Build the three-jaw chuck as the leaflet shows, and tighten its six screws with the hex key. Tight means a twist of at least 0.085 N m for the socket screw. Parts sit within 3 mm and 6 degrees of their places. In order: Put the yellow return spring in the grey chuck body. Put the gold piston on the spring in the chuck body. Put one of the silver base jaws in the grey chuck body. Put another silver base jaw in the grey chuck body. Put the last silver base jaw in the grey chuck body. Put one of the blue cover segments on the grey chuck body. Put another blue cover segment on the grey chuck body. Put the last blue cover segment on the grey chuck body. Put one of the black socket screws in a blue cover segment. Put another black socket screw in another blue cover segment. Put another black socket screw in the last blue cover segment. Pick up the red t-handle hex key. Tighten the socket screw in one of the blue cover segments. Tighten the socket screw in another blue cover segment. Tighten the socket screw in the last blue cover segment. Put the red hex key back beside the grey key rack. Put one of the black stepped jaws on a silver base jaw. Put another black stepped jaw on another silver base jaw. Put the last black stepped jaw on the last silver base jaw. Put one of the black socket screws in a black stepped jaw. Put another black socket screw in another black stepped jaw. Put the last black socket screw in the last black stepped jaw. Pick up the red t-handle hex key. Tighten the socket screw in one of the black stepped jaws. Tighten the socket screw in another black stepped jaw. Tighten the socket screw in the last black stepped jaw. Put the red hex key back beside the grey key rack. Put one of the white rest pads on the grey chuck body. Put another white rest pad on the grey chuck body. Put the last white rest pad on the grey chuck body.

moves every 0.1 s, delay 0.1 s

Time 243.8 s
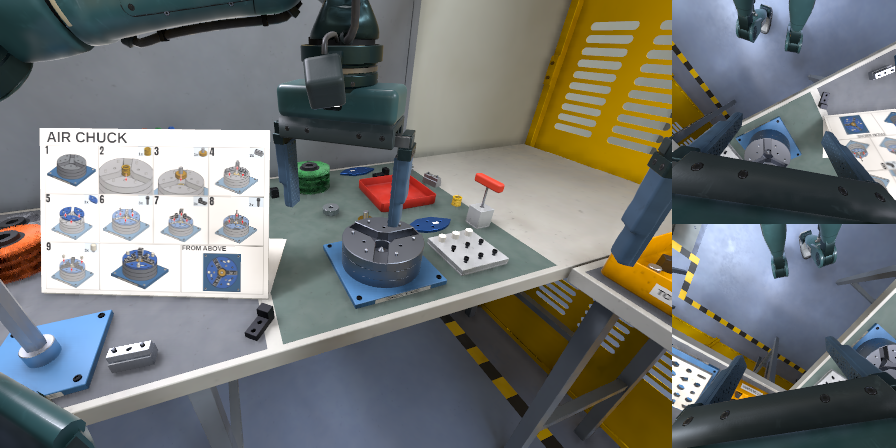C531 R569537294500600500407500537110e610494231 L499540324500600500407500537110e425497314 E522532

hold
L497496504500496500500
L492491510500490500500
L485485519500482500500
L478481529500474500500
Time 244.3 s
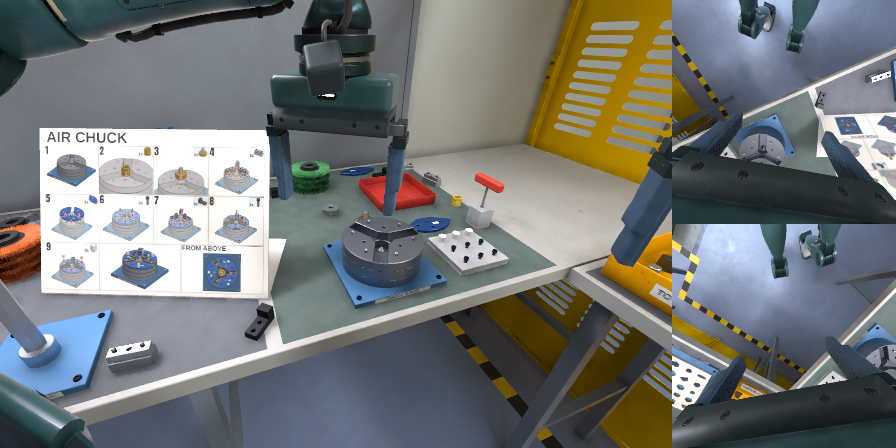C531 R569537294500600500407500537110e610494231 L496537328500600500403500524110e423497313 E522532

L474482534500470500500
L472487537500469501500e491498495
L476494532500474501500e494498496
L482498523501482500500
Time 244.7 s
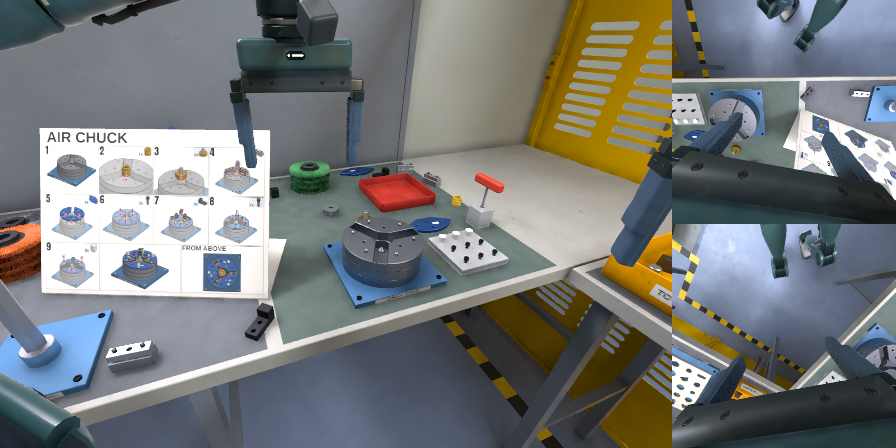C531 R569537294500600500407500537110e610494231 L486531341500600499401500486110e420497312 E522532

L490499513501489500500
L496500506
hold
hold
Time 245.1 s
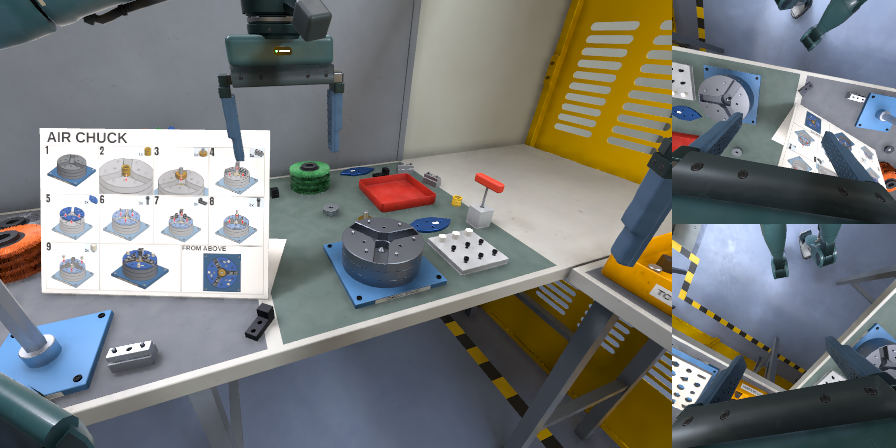C531 R569537294500600500407500537110e610494231 L483531346500600500404500472110e419497311 E522532

hold
B501499502
B503496505
B506493511
B509489517
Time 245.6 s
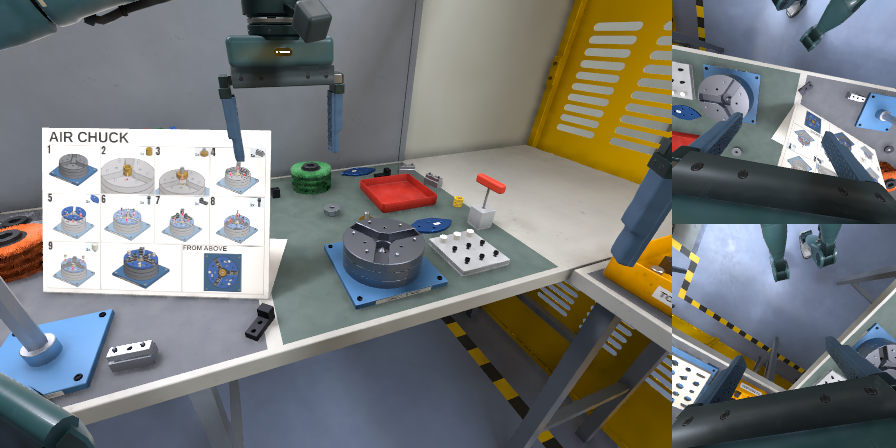C531 R569537294500600500407500537110e610494231 L483531346500600500404500472110e419497311 E522532

B513486523
B516482528
B519479534
B521476538
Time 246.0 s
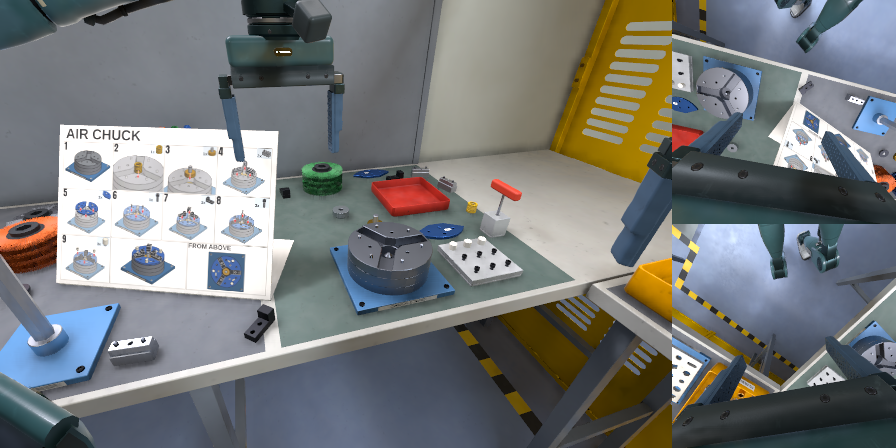C531 R569537294500600500407500537110e609494230 L483531346500600500404500473110e419497312 E522532

B523474543
L500500500 B526471547
B528469551
B530467553
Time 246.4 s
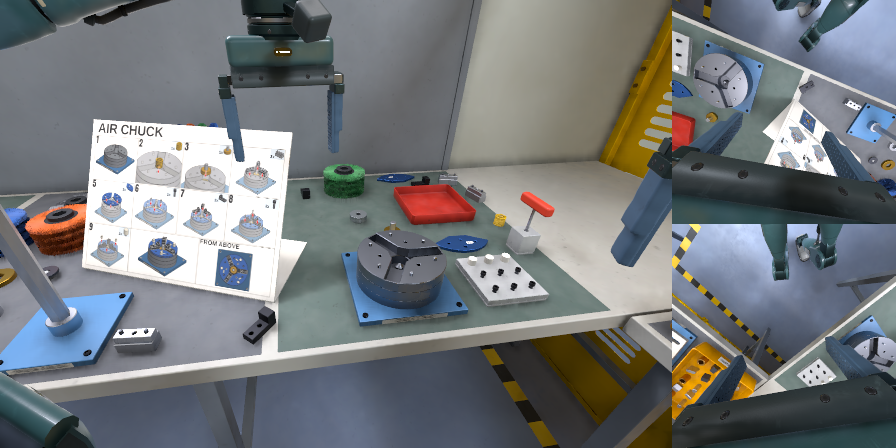C531 R569537294500600500407500537110e608494229 L483531346500600500404500473110e418497312 E522532

B532466556
B534464560
B534463560
B535462562
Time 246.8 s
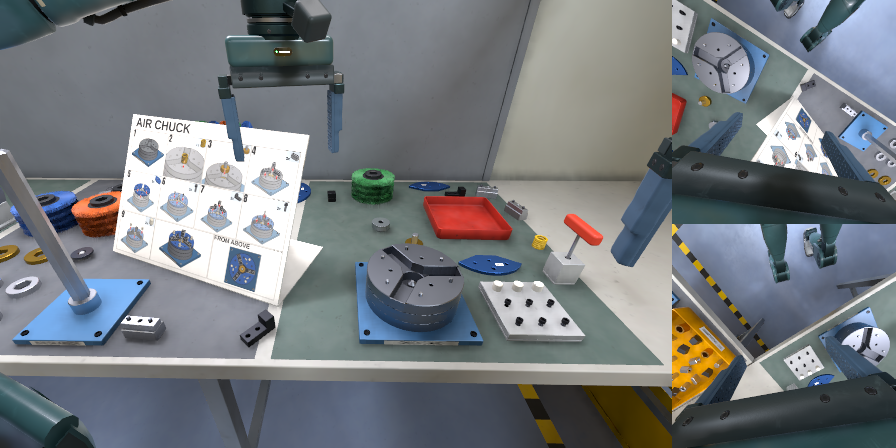C531 R569537294500600499407500537110e610494231 L483531346500600500404500473110e419497311 E522532

B535462563
B536462564
B536461563
B535462562
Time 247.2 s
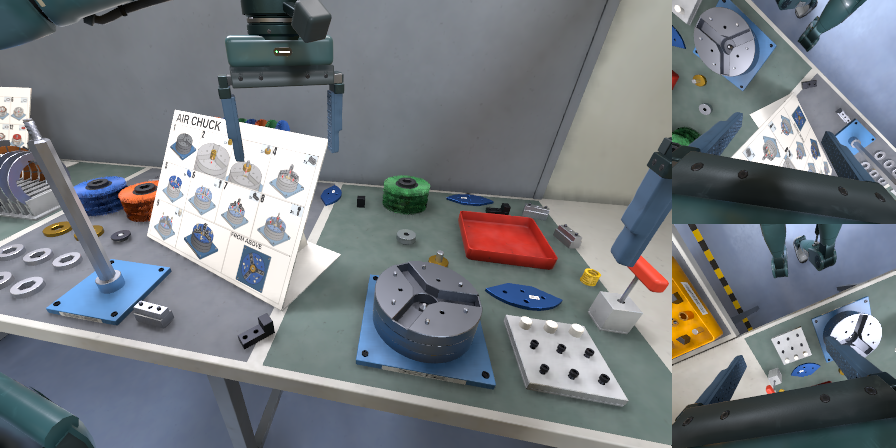C531 R569537294500600499407500537110e610494231 L483531346500600500404500473110e419497311 E522532

B534463560
B532465558
B531466556
B529468553
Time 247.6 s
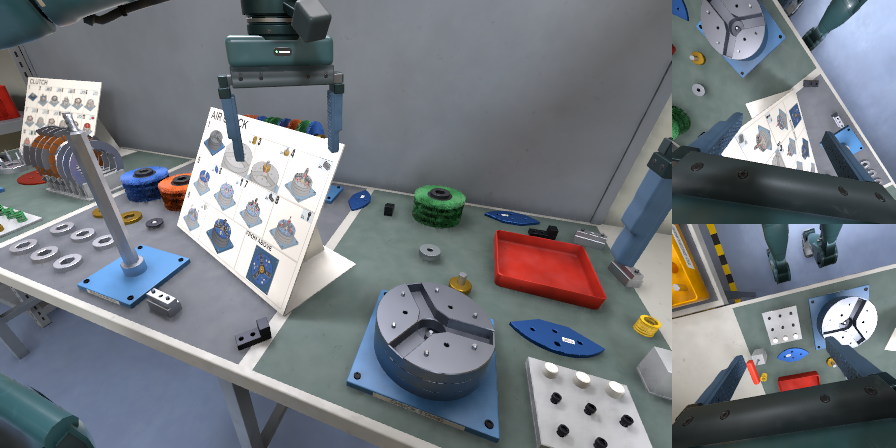C531 R569537294500600499407500537110e610494231 L483531346500600500404500473110e419497311 E522532

B528470549
B525472544
B523474541
B520477536
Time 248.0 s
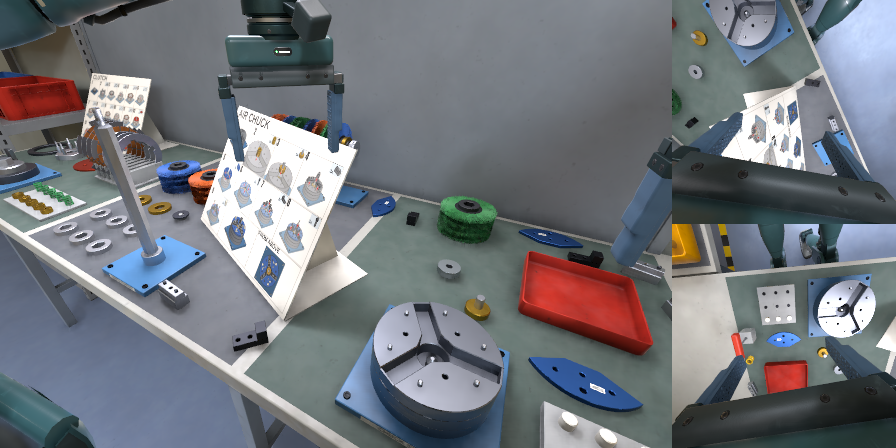C531 R569537294500600499407500537110e608494229 L483531346500600500404500473110e418497312 E522532

B517481531
B514484525
B510488520
B507491514
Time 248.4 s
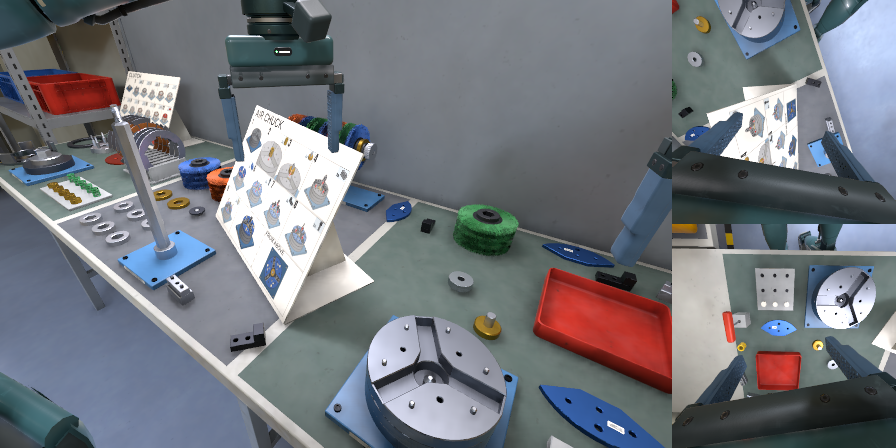C531 R569537294500600499407500537110e609494230 L483531346500600500404500473110e418497311 E522532

B504495509
hold
hold
hold
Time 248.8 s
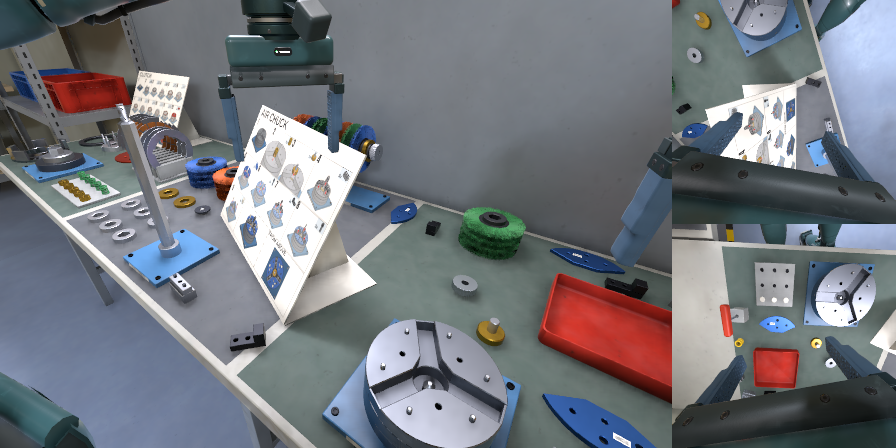C531 R569537294500600499407500537110e610494231 L483531346500600500404500473110e419497311 E522532

hold
hold
E496501
E476503
E448506
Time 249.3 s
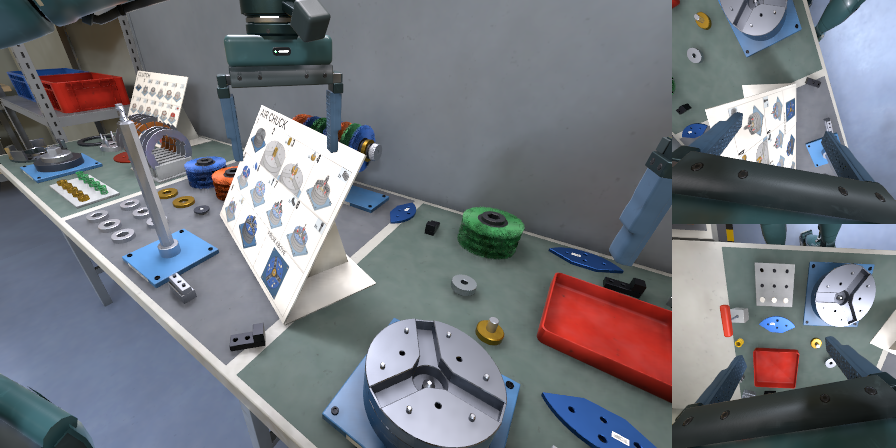C532 R569537294500600500407500537110e610494232 L482531346500600500404500472110e418497310 E521532

E425509
E420510
E439508
hold
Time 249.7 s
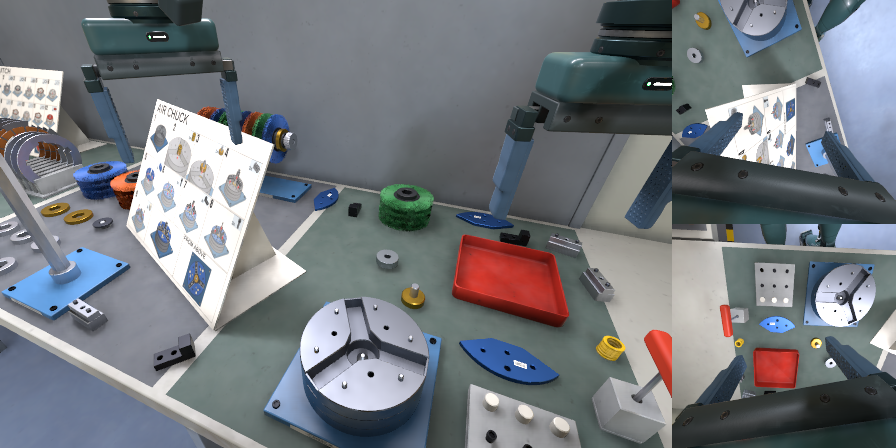C534 R544536314500600499400500506110e603493268 L445530336500600500418500443110e396496282 E503534

hold
hold
hold
hold
hold
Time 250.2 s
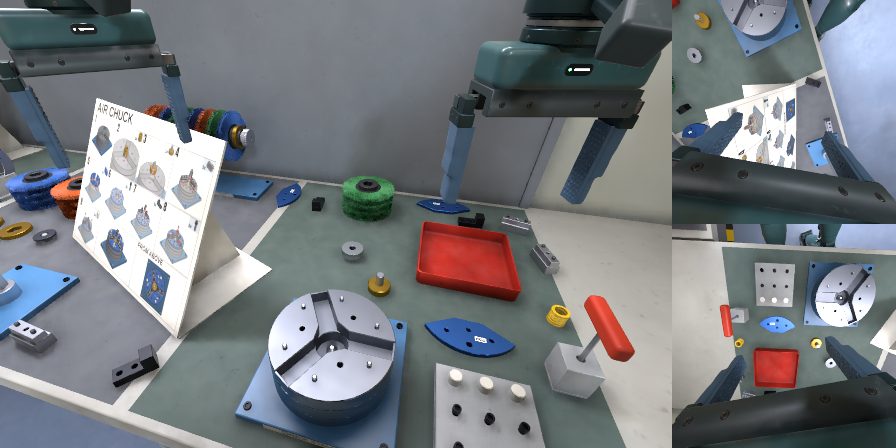C534 R540536316500600499400500501110e601493273 L440530333500600500421500439110e393496277 E500534

R509500503500504500460
R519501506500508500460
R531505510500513500460
R539511513500517500500
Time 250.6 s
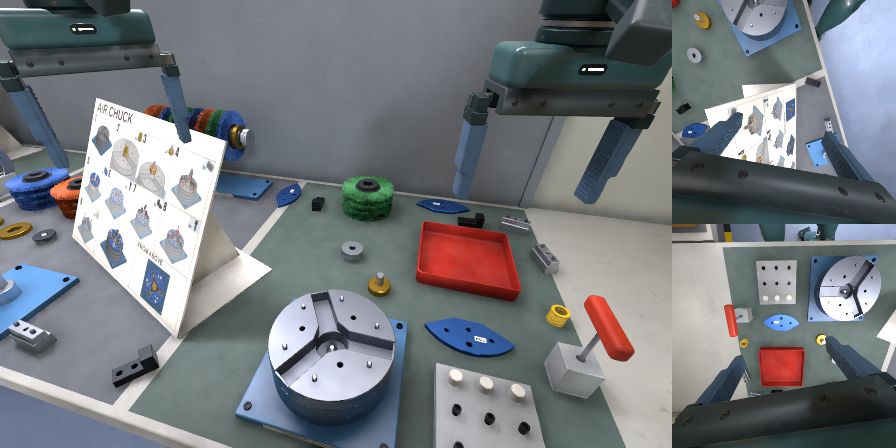C534 R545536318500600499400500508110e602494272 L440530333500600500421500439110e393496277 E500534

R544520514500521500500e522516487
R544528514500522500500e521517487
R540535513500522500460
R536542512500523500460
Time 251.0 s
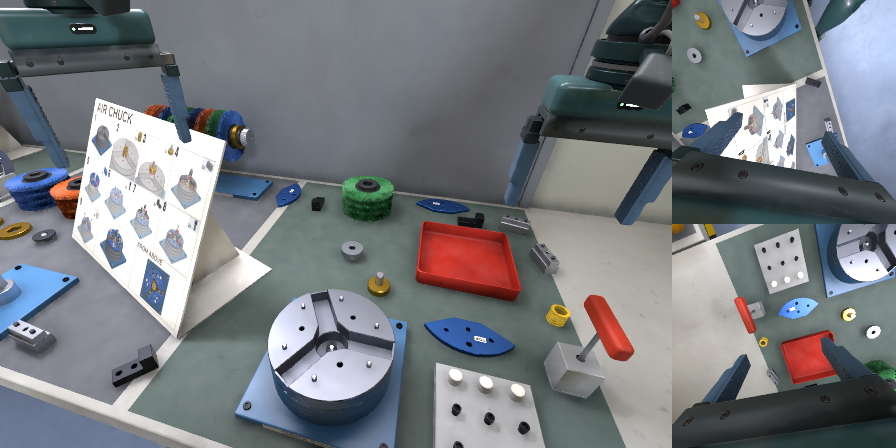C534 R563546323499600499407500538094e611500268 L440530333500600500421500439110e393496277 E500534

R531546510501523499460
R528547509501522499461
R525548509500522500500
R524549508500522500500e512529499
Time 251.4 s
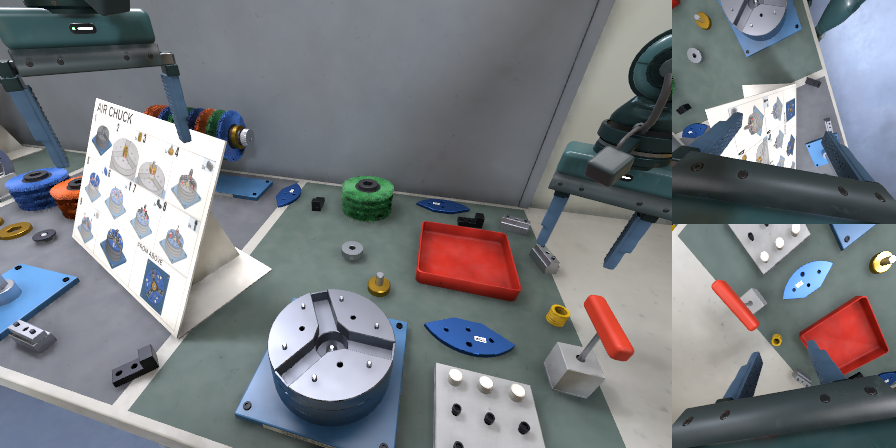C534 R576565327500600500425500566058e618510265 L440530333500600500421500439110e393496277 E500534

R521547507500520500500e511529499
R518541506501517500500
R512530505501513500500
R508520503500509500500
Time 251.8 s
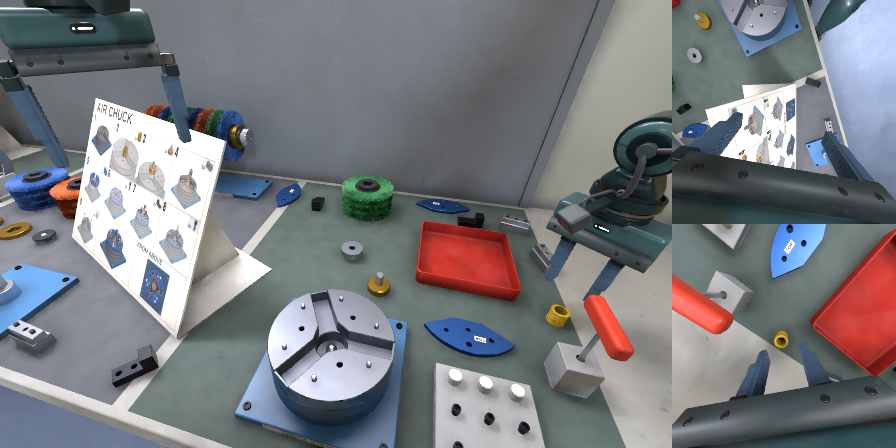C534 R584584330500600500446500584042e622521265 L440530333500600500421500439110e393496277 E500534

R504510502500504500500
hold
hold
hold
hold
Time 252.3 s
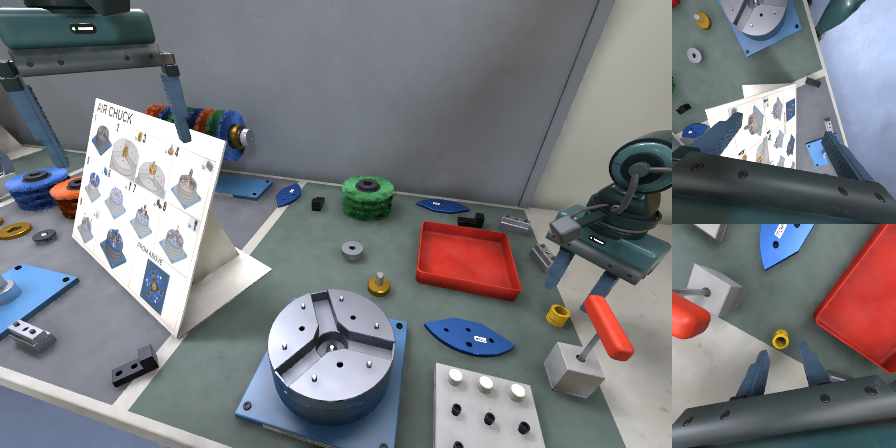C534 R586588331500600500450500587042e623523265 L440530333500600500421500439110e393496277 E500534

R499508497
R498516495
R498519496e504512498
R499515498
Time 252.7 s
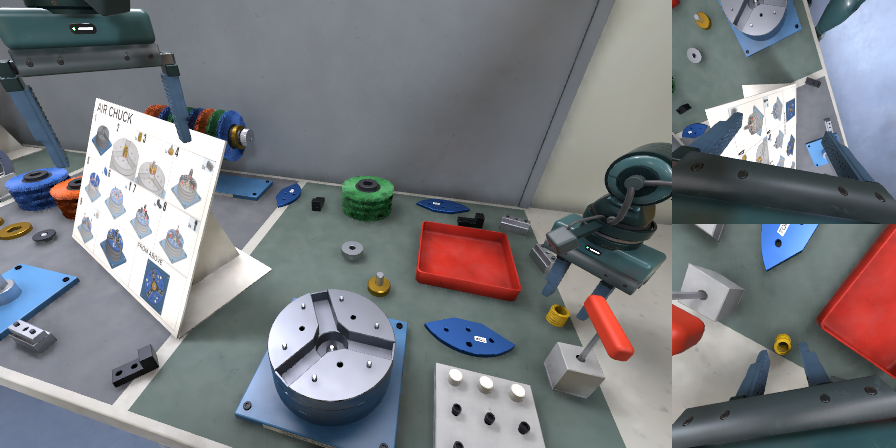C534 R585593329500600500450500587042e623525265 L440530333500600500421500439110e393496277 E500534

R500509499
hold
hold
R500500500501500500460
R500500500501501500460
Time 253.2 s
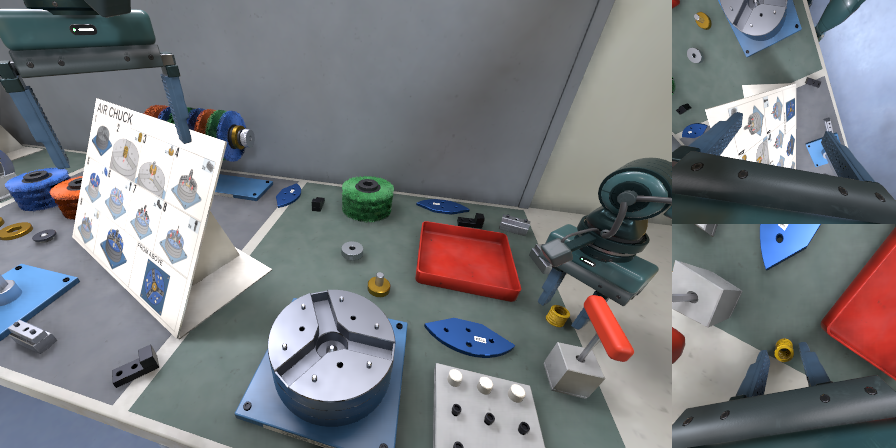C534 R585595329500600500450500587042e623527265 L440530333500600500421500439110e393496277 E500534

R500500500500501500463
hold
hold
hold
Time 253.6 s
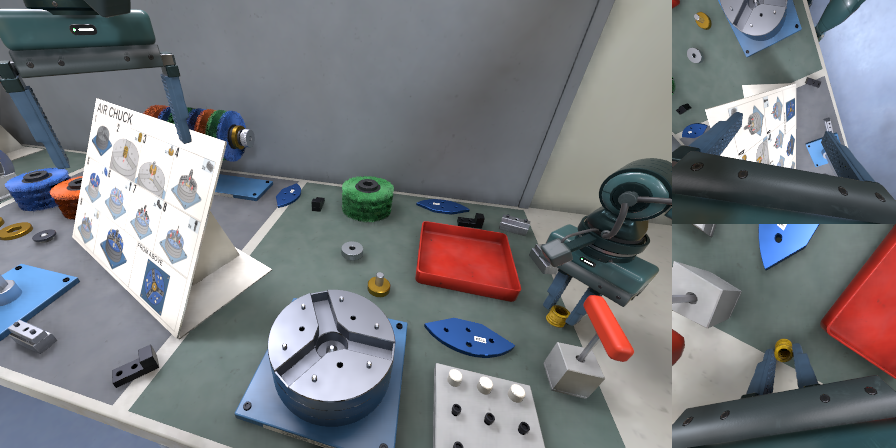C534 R585595329500600500451500587024e624527265 L440530333500600500421500439110e393496277 E500534

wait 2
R500494500
R500486500
R498473500
R496462499
R491452497498502500500
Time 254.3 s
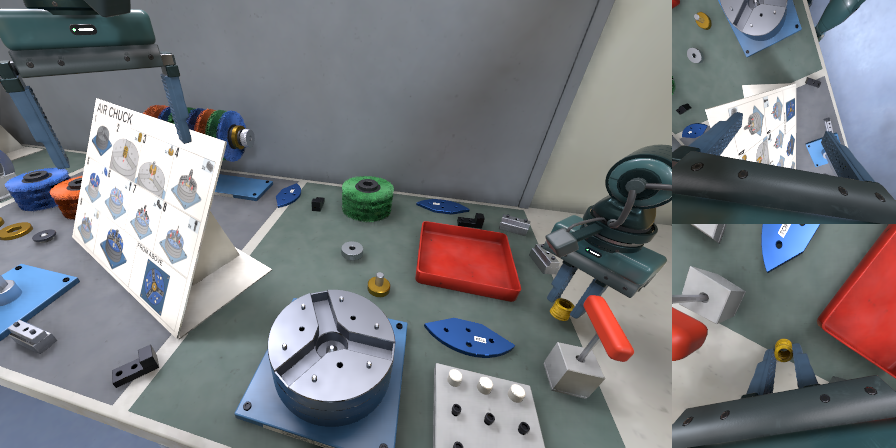C534 R585588329500600500451500587024e623525264 L440530333500600500421500439110e393496277 E500534

R484446495497504499500e491478506
R469451492496504499500e486474513
R455461490496505499500e481473518
R446476489496505499500e477476523
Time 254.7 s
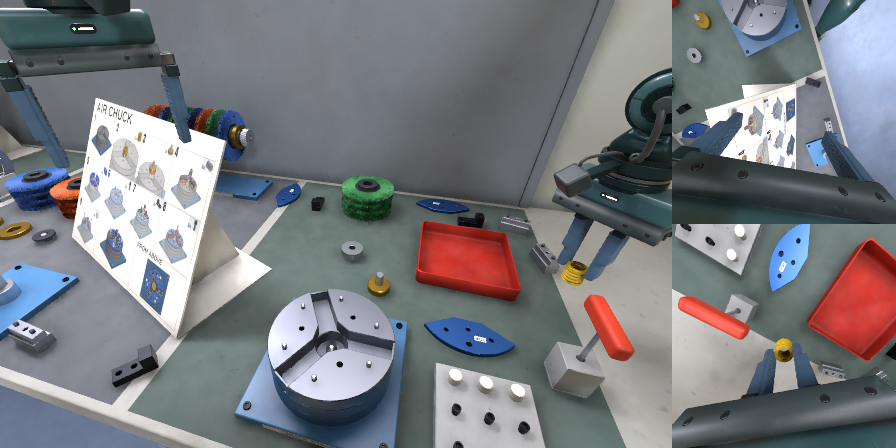C534 R575567327501600496455503589024e618515269 L440530333500600500421500439110e393496277 E500534

R442486488496505499500e473478525
R439493487496504499500e470479526
R438497487497504499500e466481527
R438499488497504500500e464483526
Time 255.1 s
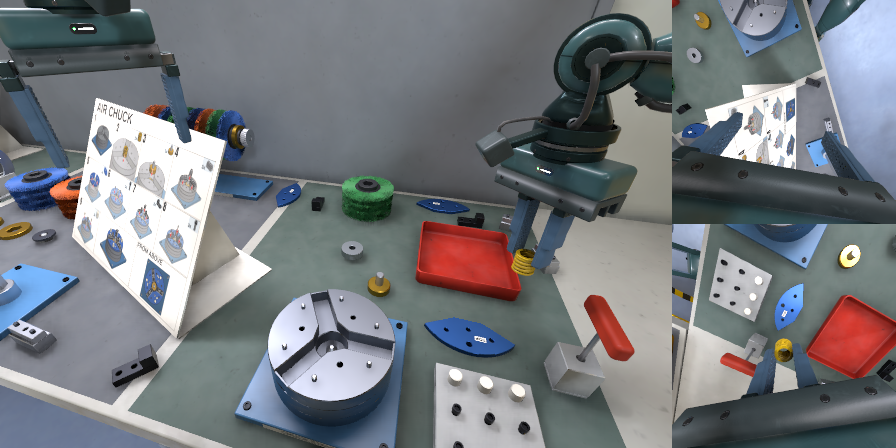C534 R550561322503600491462509592024e605505280 L440530333500600500421500439110e393496277 E500534

R438500488497505500500
R438500489497505500500
R438502489497504499500
R438505488497504499500e449491521
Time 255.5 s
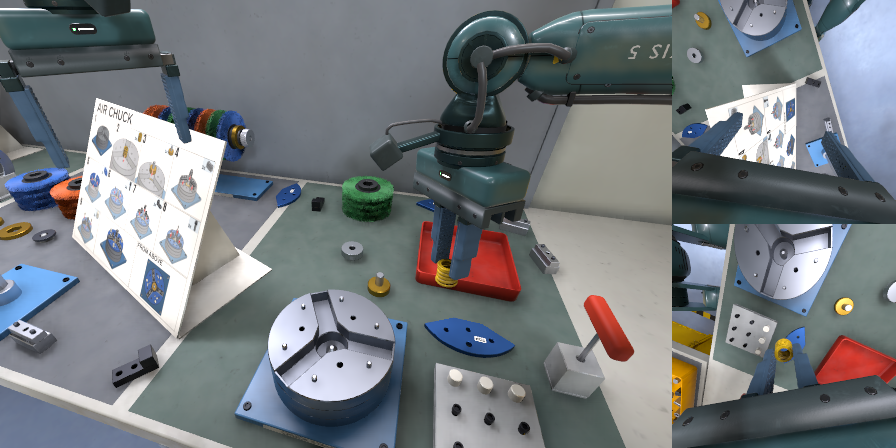C534 R524561317503599487468514594024e587500291 L440530333500600500421500439110e393496277 E500534

R440509488498504499500e448494518
R449518490498504500500e455501516
R460527493498504500500
R477528497498503500500
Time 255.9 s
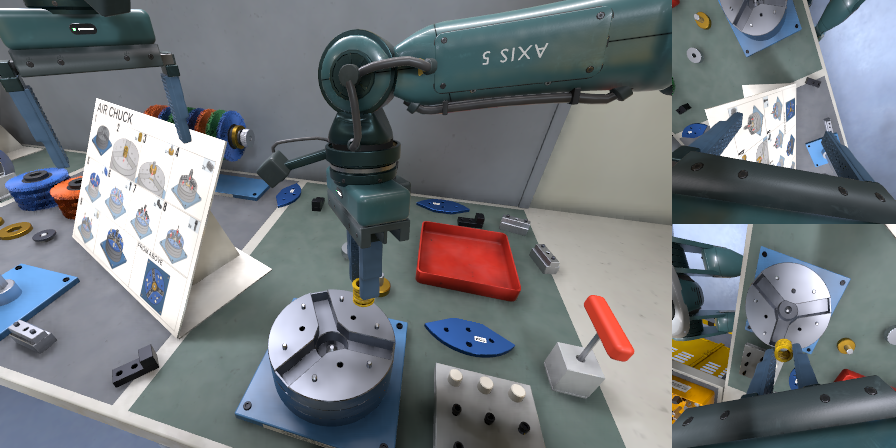C534 R503565312505598483473517595024e571499297 L440530333500600500421500439110e394496277 E500534

R489524499
R498513501
R500505500
hold
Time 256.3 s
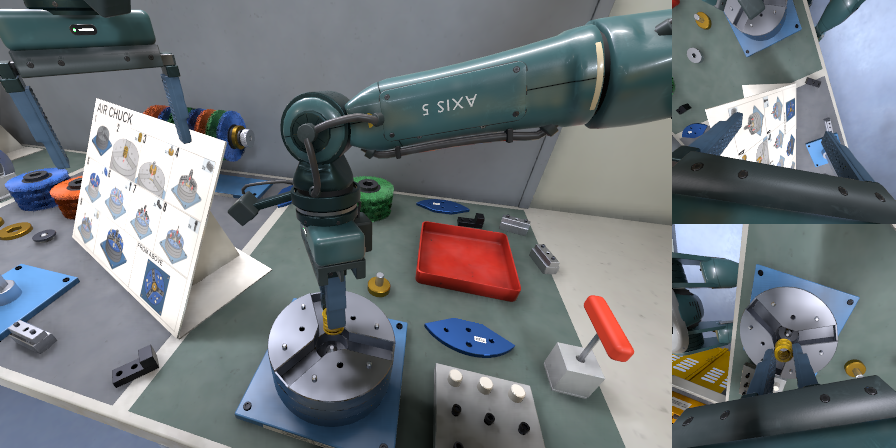C534 R496574311504598481476519595024e564503300 L440530333500600500421500439110e393496277 E500534

hold
hold
R500502501
R499504500
R498505500
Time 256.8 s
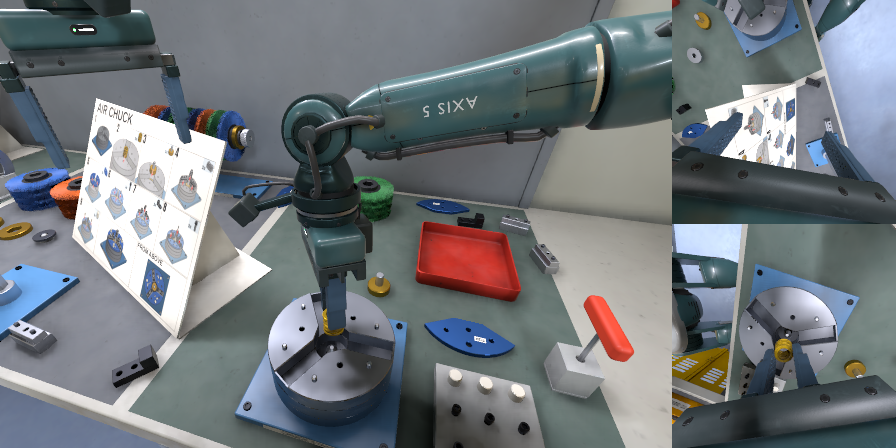C534 R496575311504598481476519595024e564503300 L440530333500600500421500439110e393496277 E500534

R498505500
R499506500500501500500
R500506500
R500505500
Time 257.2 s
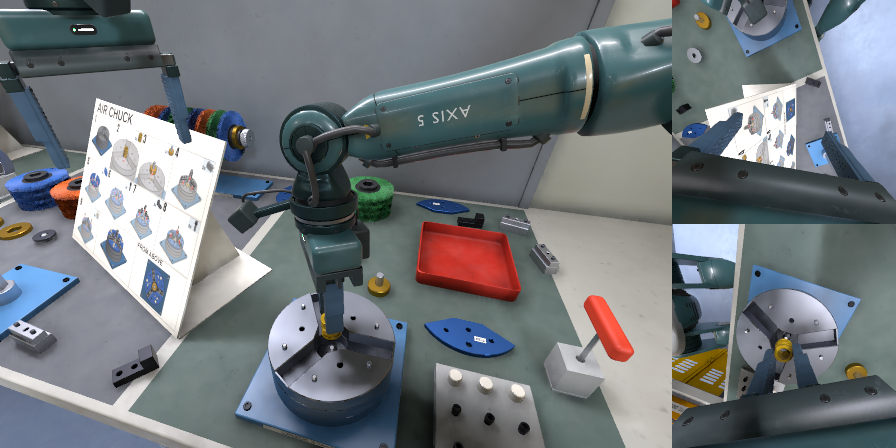C534 R496577311504598481476519595024e564504301 L440530333500600500421500439110e393496277 E500534

R500505500
R500506500
R500506500
R500505500
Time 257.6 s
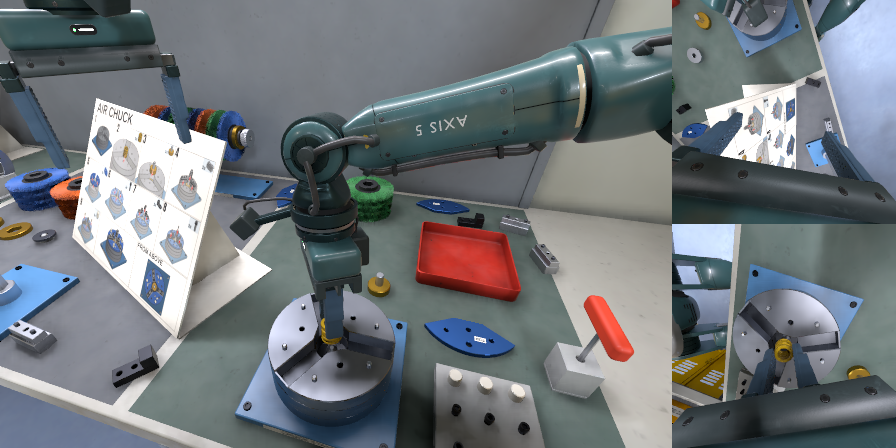C534 R496580311504598481476519595024e563506302 L440530333500600500421500439110e393496277 E500534

R500505500
R500505500
R500506500
R500506500
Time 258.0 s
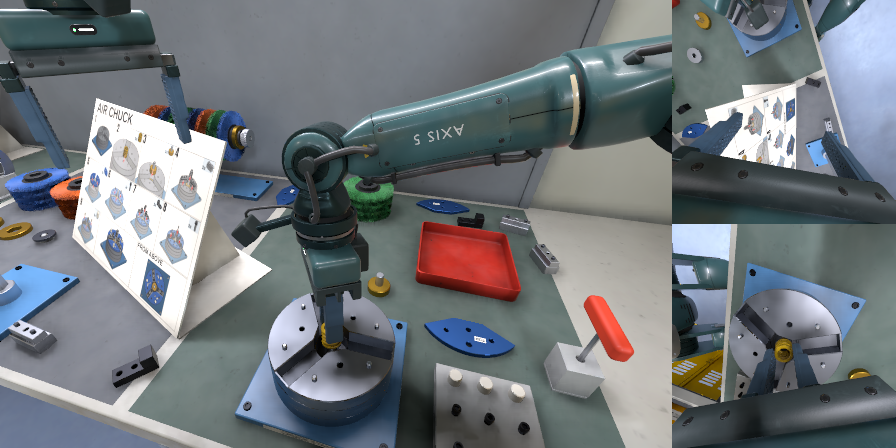C534 R496582311504598481476519595024e563506302 L440530333500600500421500439110e393496277 E500534

R500505500
R500505500
R500505500
R500505500
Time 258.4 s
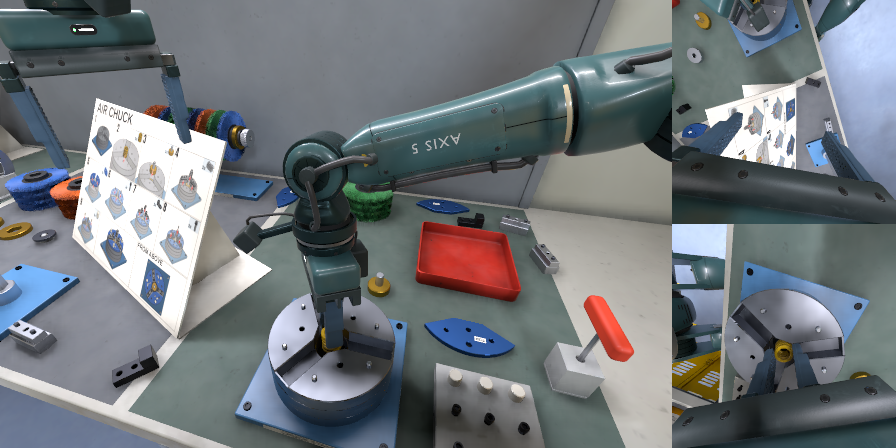C534 R496584311504598481476519595024e563508303 L440530333500600500421500439110e393496277 E500534

R500505500
hold
hold
R500501500
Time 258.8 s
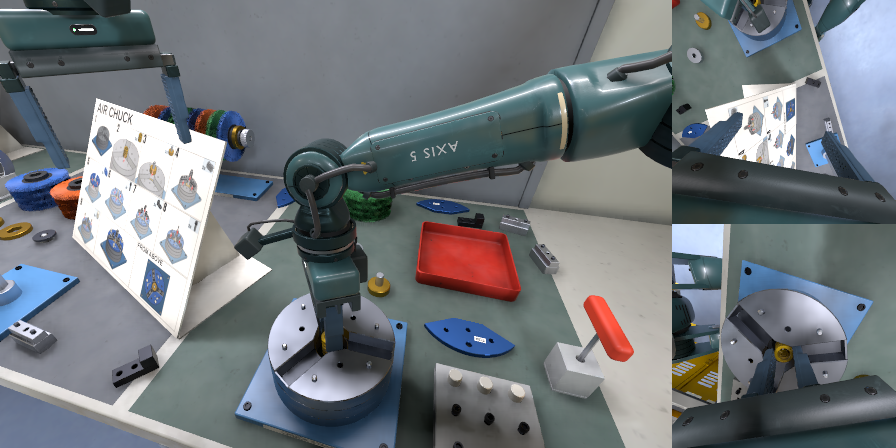C534 R496586311504598481476519595024e563508303 L440530333500600500421500439110e393496277 E500534

hold
R500500500500500500510
R500500500500500500505
hold
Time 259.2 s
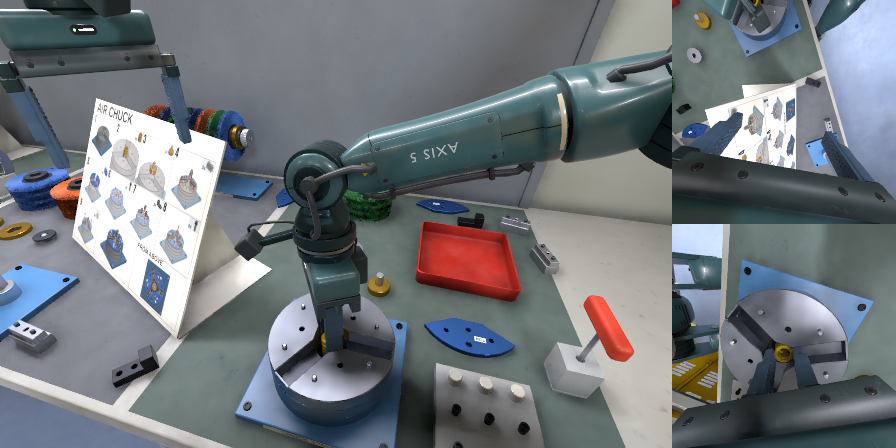C534 R496586311504598481476519595027e563508303 L440530333500600500421500439110e393496277 E500534

hold
hold
hold
R500497500
R500484500e500490495
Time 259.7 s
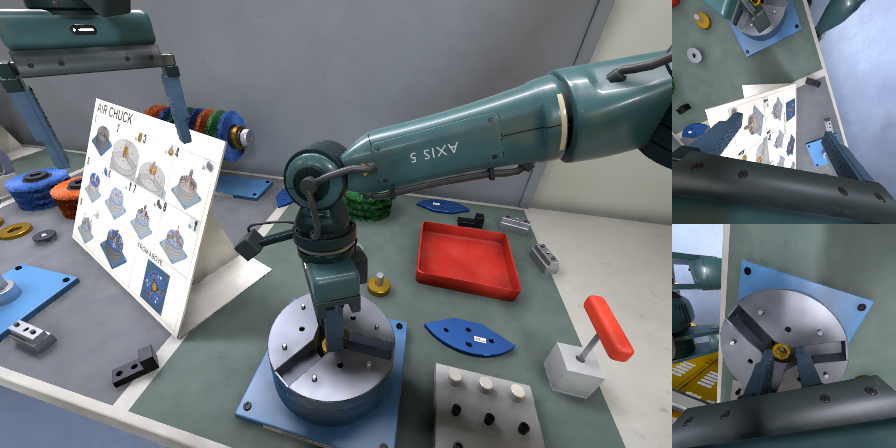C534 R496586311504598481476519595029e563508303 L440530333500600500421500439110e393496277 E500534

R501470501
R506469509502500500500
R513478520503500500500
R521489535504500501500
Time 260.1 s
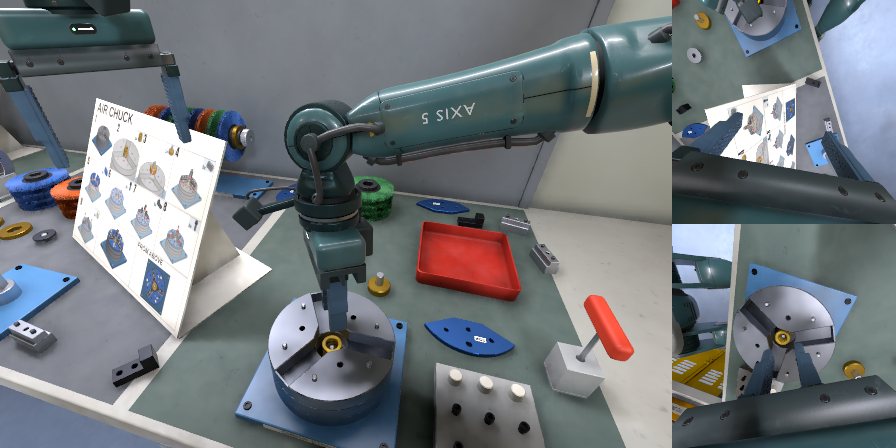C534 R498575315504599484476517596029e566503300 L440530333500600500421500439110e393496277 E500534

R528497546506500502500
R532503552507500502500e517507500
R531507552507500501500
R526514544507500501500
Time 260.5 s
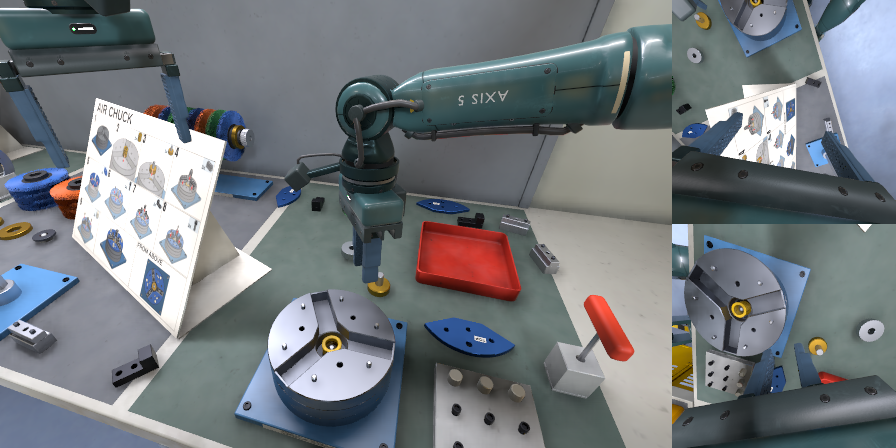C534 R511575335502600492476508597029e573506300 L440530333500600500421500439110e393496277 E500534

R522521536507500502500
R515523524505500501500
R507519513504500501500
R501511505
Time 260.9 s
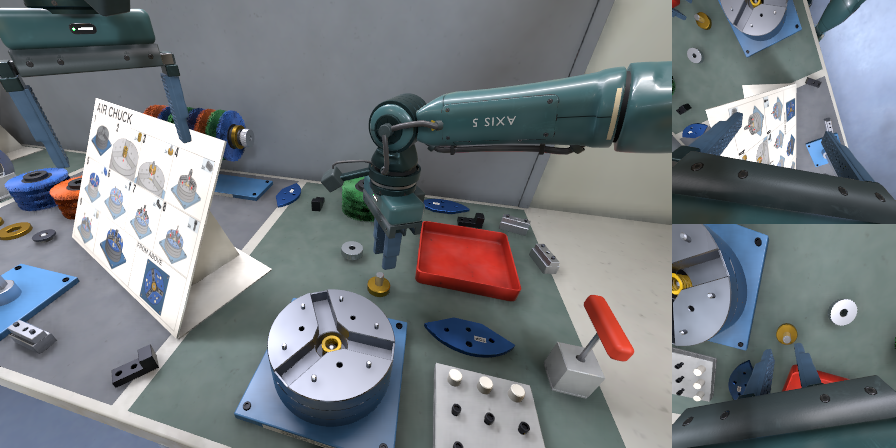C534 R517583346500600499476501597029e576511301 L440530333500600500421500439110e393496277 E500534

R500504501501500500500
hold
R500500500
R500501500
R498508499
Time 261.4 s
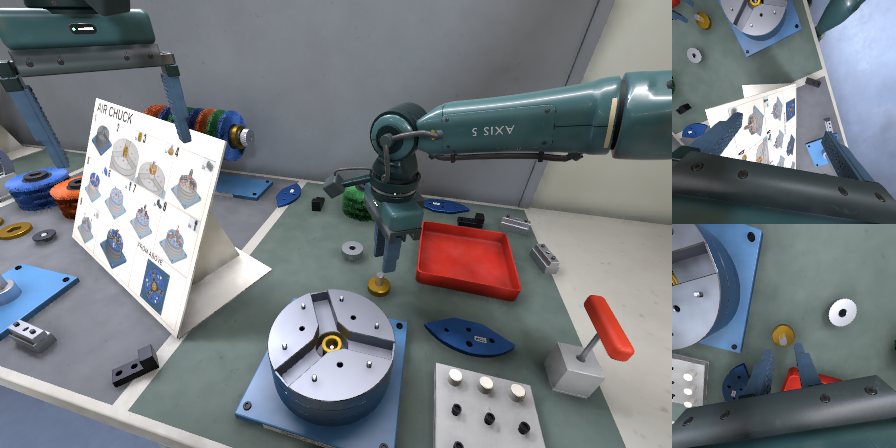C534 R517585347500600500476500597029e576512302 L440530333500600500421500439110e393496277 E500534

R497516499499500500500
R497518499
R498516500
R499515500
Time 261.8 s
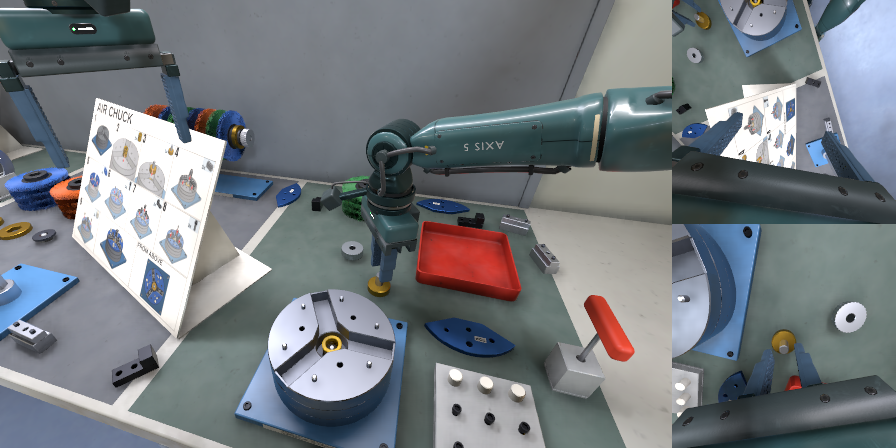C534 R516591346500600499476501597029e575515303 L440530333500600500421500439110e393496277 E500534

R500513500
hold
R500502500
R500500500
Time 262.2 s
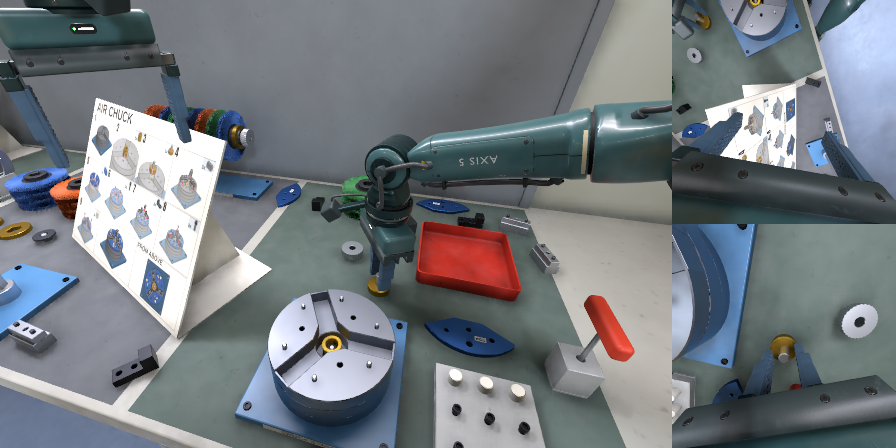C534 R516595346500600500476500597029e575517304 L440530333500600500421500439110e393496277 E500534

hold
R501500500500500500471
hold
R500500500
hold
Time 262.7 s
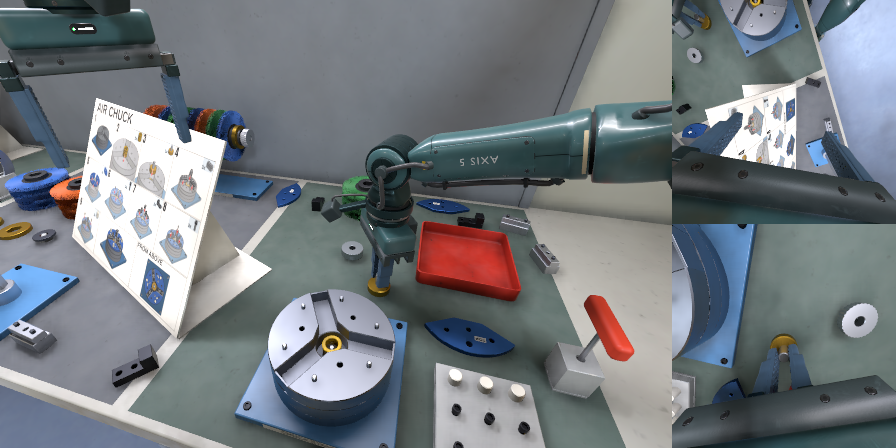C534 R517595346500600500476500597014e575517304 L440530333500600500421500439110e393496277 E500534

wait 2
R500494500e498494499
R500487500
R499473499
R498462497
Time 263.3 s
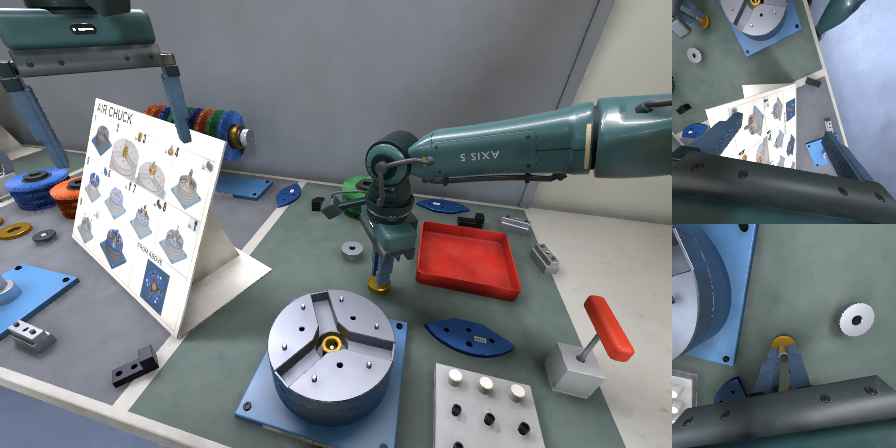C534 R517593346500600499476500597013e575515303 L440530333500600500421500439110e393496277 E500534

R495453490
R490452482
R482462467500499499500
R475478455e493477489
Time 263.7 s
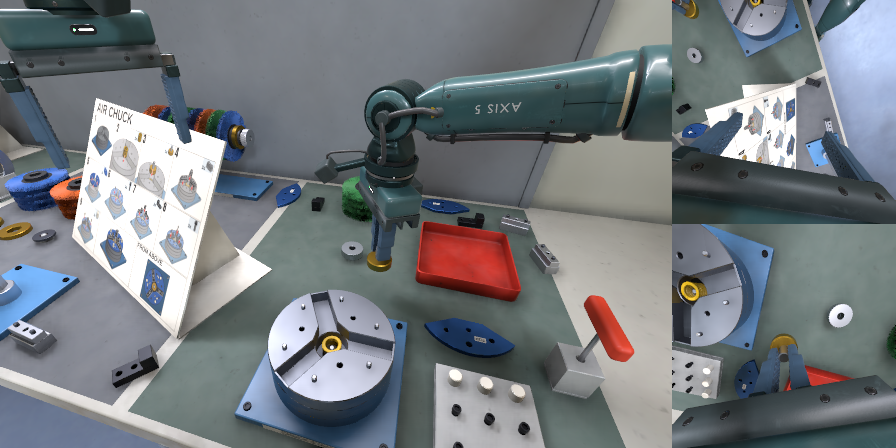C534 R513573341500600500476500597013e575505299 L440530333500600500421500439110e393496277 E500534

R471491448e490480491
R470498448e487484494
R472502450e485487496
R477505458
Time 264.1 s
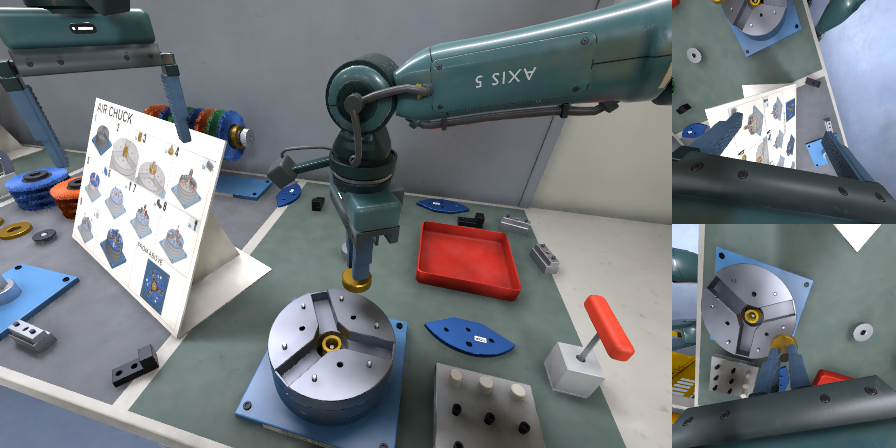C534 R501569320500600500475500597013e570497296 L440530333500600500421500439110e393496277 E500534

R485511473
R493515488
R498512498
hold
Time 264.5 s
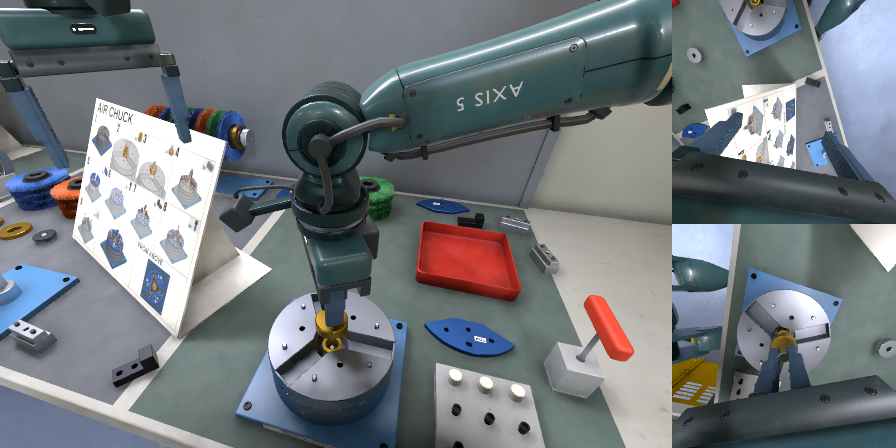C534 R496573310500600500475500597013e567497296 L440530333500600500421500439110e393496277 E500534

hold
hold
hold
R500502500
R501504501
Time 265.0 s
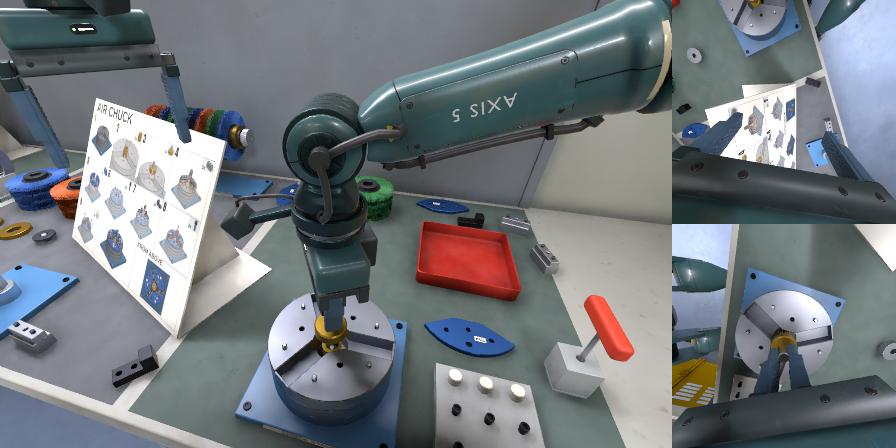C534 R495574310500600500475500597013e567498297 L440530333500600500421500439110e393496277 E500534

R501505501
R500505500
R500505500
R500505500
